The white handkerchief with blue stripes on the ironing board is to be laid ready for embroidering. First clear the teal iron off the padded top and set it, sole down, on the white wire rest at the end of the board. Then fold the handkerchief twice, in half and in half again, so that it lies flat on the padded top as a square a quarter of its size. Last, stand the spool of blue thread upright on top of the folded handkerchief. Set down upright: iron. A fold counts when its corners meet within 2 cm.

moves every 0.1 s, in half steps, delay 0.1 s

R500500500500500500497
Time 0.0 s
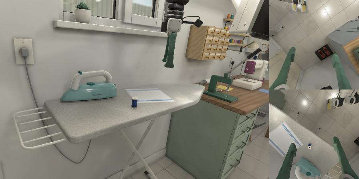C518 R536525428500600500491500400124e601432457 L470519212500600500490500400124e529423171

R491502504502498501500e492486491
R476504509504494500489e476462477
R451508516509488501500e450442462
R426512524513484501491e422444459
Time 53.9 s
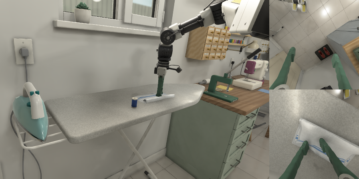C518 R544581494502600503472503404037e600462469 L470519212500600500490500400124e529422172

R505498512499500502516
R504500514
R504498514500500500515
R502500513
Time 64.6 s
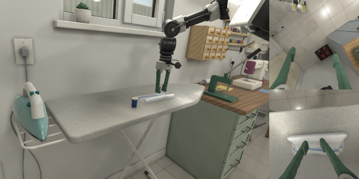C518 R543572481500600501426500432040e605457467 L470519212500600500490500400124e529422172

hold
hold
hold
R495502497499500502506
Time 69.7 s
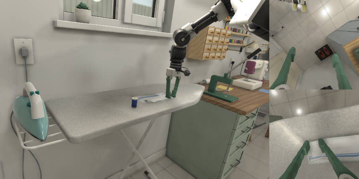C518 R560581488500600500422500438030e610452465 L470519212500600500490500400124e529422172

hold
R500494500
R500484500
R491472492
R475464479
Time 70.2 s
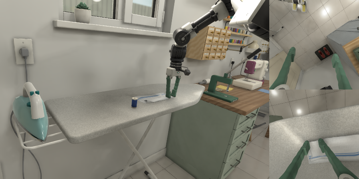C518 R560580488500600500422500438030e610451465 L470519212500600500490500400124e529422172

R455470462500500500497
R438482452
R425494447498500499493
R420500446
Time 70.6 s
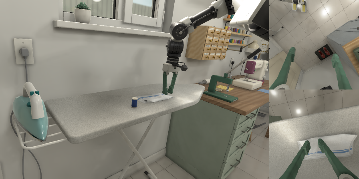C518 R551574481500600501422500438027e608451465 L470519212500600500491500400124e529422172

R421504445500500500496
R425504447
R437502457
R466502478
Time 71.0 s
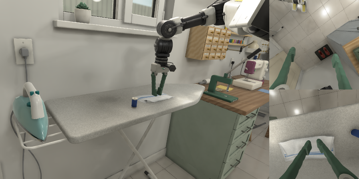C518 R534574470500600500422500438018e600467470 L470519212500600500490500400124e529422172

Re490510501
hold
Re498484499
Re497480498
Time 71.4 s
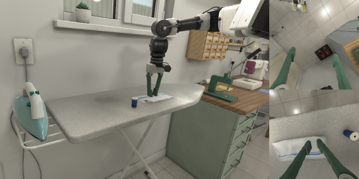C518 R530574467500600500422500438018e597473470 L470518212500600500491500400124e529422172

Re497476498
R498498499e490474497
Re489468496
Re491464495
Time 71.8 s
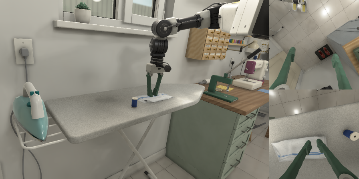C518 R530574467500600500422500438018e596469470 L470519212500600500490500400124e529422172

Re490466494
Re490466494
Re488464493
Re484462491
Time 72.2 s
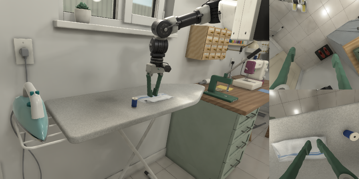C518 R530574467500600501422500438018e594462469 L470519212500600500490500400124e529422172

R491502495500500500497e481476493
R476506481e478508501
R470512476e478528506
R484516484e490524506
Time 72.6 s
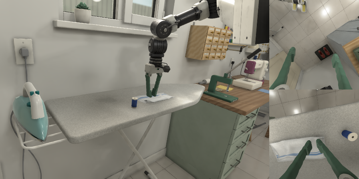C518 R527574465500600501422500438015e589458468 L470519212500600500491500400124e529422172

R498518492e498516503
R502516492
R503518490
R502518492
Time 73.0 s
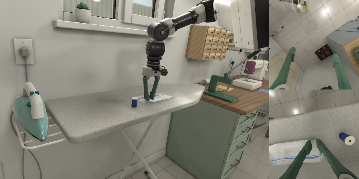C518 R526578463500600500422500438015e587462469 L470519212500600500490500400124e529422172

R501516494
R502510497
R501500498
R503484499
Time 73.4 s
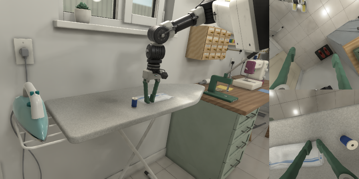C518 R526581461500600500422500438015e587463469 L470519212500600500490500400124e529422172

R505474507500500500517
R510476519
R515484534498500499540
R522494545
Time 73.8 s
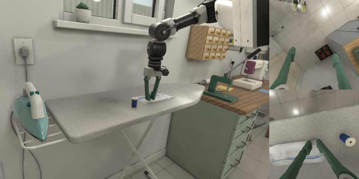C518 R527577463500600500422500438015e590462469 L470519212500600500490500400124e529422172

R525500552500500500540
R525500552502500501540
R525500552500500500540
R525500552500500500537
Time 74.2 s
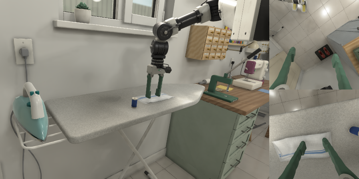C518 R532576473500600500422500438064e594459468 L470519212500600500490500400124e529422171

R524502551500500500540
R522506545503500499528
R517510538503500499517
R510512522
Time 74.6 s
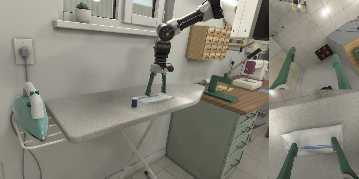C518 R537577484500600500422500438121e596456468 L470519212500600500490500400124e529422172

R504512509500500500500
hold
R500502500
hold
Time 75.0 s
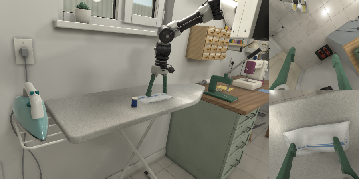C518 R539579487500600500422500438124e596457468 L470519212500600500490500400124e529422172

hold
R500504500
R500514500
R501522498
R501526498
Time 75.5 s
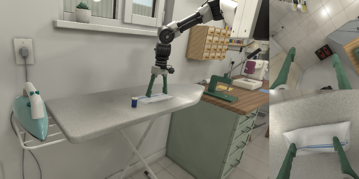C518 R539580487500600500422500438124e596458468 L470519212500600500490500400124e529422172

R500524500
R500520500
hold
R500516500
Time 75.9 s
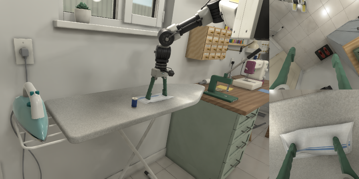C518 R539583487500600500422500438124e595461469 L470519212500600500490500400124e529422172

R500514500498498499500
R502514501500492500500
R503514499500486500500
R505512499498482499500
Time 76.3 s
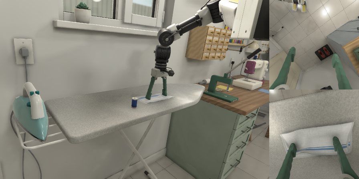C518 R539583487500600500422500437124e595461469 L470519212500600500490500400124e529422172

R508512498498478499500
R507512500500476500500
R507512500500476500500
R507512500498476499500
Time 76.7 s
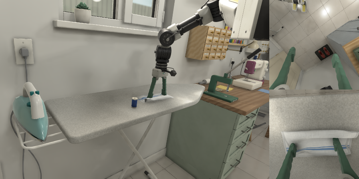C518 R540583486500600500432500427124e595459468 L470519212500600500490500400124e529422172

R510512499498476499500
R507512500500474500500
R507512500500474500500
R507512500500476500500
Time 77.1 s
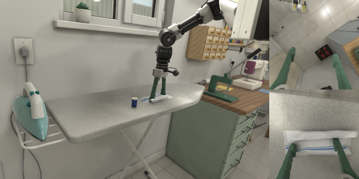C518 R541583486500600500445500417124e595457468 L470519212500600500490500400124e529422172

R507512500500476500500
R509512501498476499500
R507512500499478497500
R504512500500482500500
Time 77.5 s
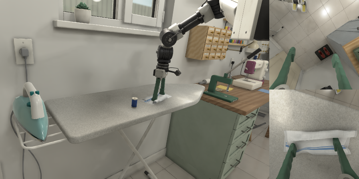C518 R542583486500600500458500409124e595456468 L470519212500600500490500400124e529422172

R507512500500486500500
hold
hold
hold
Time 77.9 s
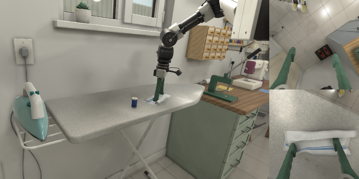C518 R542583486499600500466500406124e595455467 L470519212500600500490500400124e529422172

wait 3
R505512499499500497500
R504512500499502497500
R503512499500506500500
R503512499500512500500
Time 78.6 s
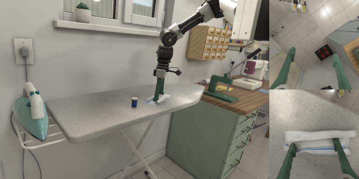C518 R542583486500600500465500406124e594455467 L470519212500600500490500400124e529422172

R500512500500516500500
R497510501498518499500
R497510501498520499500
R497512501500520500500
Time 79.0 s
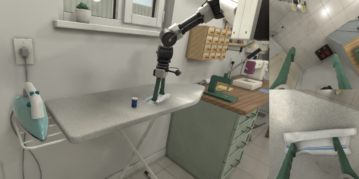C518 R541583486500600500456500410124e595456468 L470519212500600500490500400124e529422172

R498510499500520500500
R498510499500520500500
R496510502500520500500
R497512501498520499500
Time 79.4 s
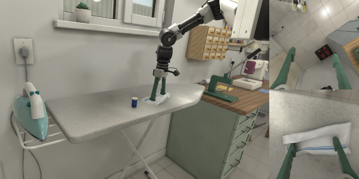C518 R541583486499600500445500417124e595457468 L470519212500600500490500400124e529422172

R499512502498518499500
R500510500500514500500
R501510498500510500500
hold
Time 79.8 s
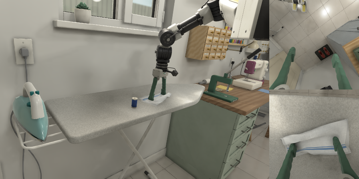C518 R540583486500600500437500422124e596459468 L470519212500600500490500400124e529422172

hold
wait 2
R503510499
R507508500500500500500
R512508500498496499500
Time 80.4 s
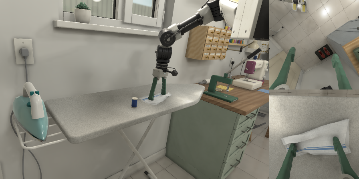C518 R540583486499600500436500423124e596459468 L470519212500600500490500400124e529422172

R516508500498492499500
R518508501500492500500
R515508502500494500500
hold
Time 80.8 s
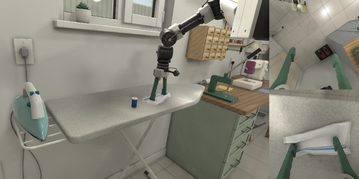C518 R542583486499600500440500420124e596457468 L470519212500600500490500400124e529422172

hold
hold
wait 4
R504504500
R504498500
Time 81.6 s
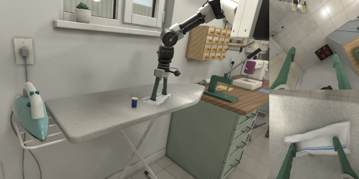C518 R543583486499600500441500419124e596456468 L470519212500600500490500400124e529422172

R502490501
R498478499
R500466496
R505460491500498500500
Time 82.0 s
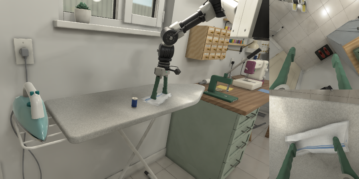C518 R543580486500600500441500419124e597454467 L470519212500600500490500400124e529422172

R515472479498492499500
R524488467498490499500
R522496466500492500500
R517498475500494500500
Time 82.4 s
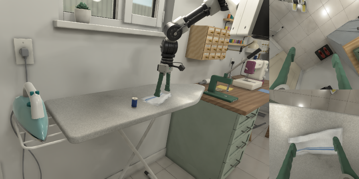C518 R546575482500600500445500417124e599447465 L470519212500600500490500400124e529422172

R511500485
R503500495500498500500
hold
hold
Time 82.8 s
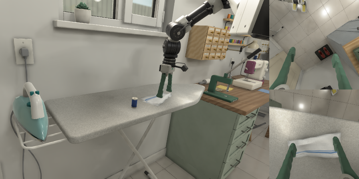C518 R548575478500600500448500415124e600445464 L470519212500600500490500400124e529422172

R508506507
R515512514
R519518518
R519522518498500499500
